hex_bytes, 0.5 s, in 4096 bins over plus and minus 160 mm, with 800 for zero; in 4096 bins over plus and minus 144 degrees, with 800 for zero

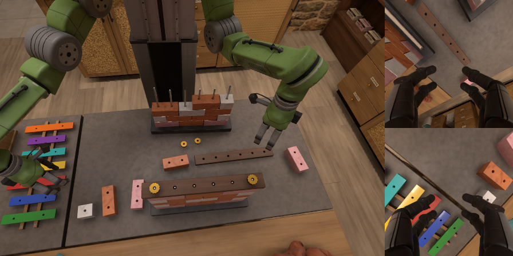R -435 680 174, 19 98 4, 75 -12 -65, 52, tips 18 -34 147, 18 34 147, -18 34 147, -18 -34 147. L 250 561 280, 5 99 -13, 58 8 81, 49, tips 18 33 146, 18 -32 146, -18 -32 146, -18 32 146. Base. Camera 782, 2 88 48, 100 -2 0

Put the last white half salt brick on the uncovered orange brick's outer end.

7A5B138AA7F08179049668008008008008008008008008008008008008008008008008008009C7800800800800800800800800800800800800800800800
